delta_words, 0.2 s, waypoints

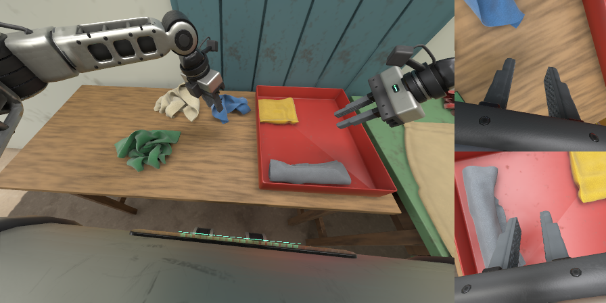R 298 288 281, -49 85 18, 10 -16 98, 24. L -41 332 383, 26 96 10, 73 -13 -67, 35. Base. Head 5 58. Camera 1268, 0 85 53, 100 0 0

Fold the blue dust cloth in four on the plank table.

R right 0 L right 6 down 10 away 9 tipnear 2 ccw 9 tipleft 2 B500500500
